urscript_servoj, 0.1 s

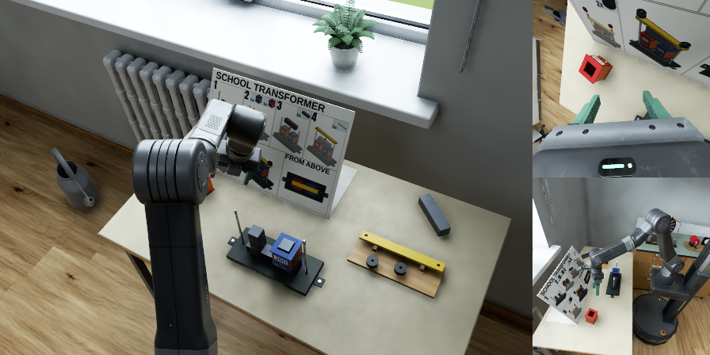R joints -31 45 67 23 62 -9, 568 328 129, -7 36 -93, 49 -80 -34, 78. Torso joints 405. Base. Camera 11 -308 1110, 47 43 -77, 58 -81 -10
servoj([-0.5475, 0.7890, 1.1695, 0.3950, 1.0811, -0.1546])
rq_move(75)
set_torso([0.405])
set_base([0.000, 0.000, 0.0000])

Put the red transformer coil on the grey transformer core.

servoj([-0.5907, 0.7953, 1.1618, 0.3675, 1.0485, -0.2586])
set_base([0.000, 0.000, 0.0001])
